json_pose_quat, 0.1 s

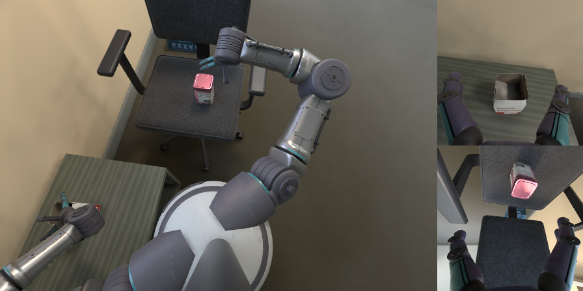R 385 -309 350, 51 -24 -83, 42 91 0, 83, tips 0 -60 89, 8 60 91, -8 59 90. L 323 345 216, 59 66 -46, 75 -67 0, 83, tips 0 62 89, 8 -61 89, -8 -61 89. Camera 25 -33 814, 29 -22 -93, -60 -80 0
{"right": {"position": [0.385, -0.309, 0.350], "rotation": [0.285, 0.207, 0.934, -0.063], "gripper": 0.083, "thumb": [0.000, -0.060, 0.089], "index": [0.008, 0.060, 0.091], "middle": [-0.008, 0.059, 0.090]}, "left": {"position": [0.323, 0.345, 0.216], "rotation": [0.214, -0.780, -0.348, -0.475], "gripper": 0.083, "thumb": [0.000, 0.062, 0.089], "index": [0.008, -0.061, 0.089], "middle": [-0.008, -0.061, 0.089]}}

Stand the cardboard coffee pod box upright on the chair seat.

{"right": {"index": [0.008, 0.060, 0.090]}, "left": {"position": [0.322, 0.337, 0.187], "rotation": [0.216, -0.773, -0.351, -0.482], "index": [0.008, -0.057, 0.092], "middle": [-0.008, -0.057, 0.092]}}
